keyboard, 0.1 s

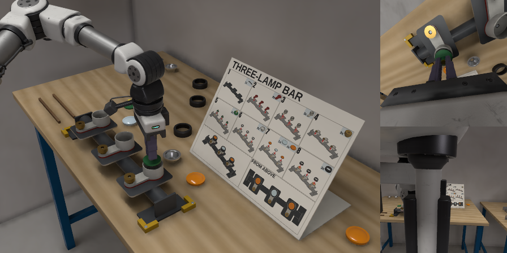R -100 586 796, 0 100 -1, -36 1 93, 11. Base. Camera 711, 0 54 84, 100 1 0

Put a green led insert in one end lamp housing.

> f1 x11
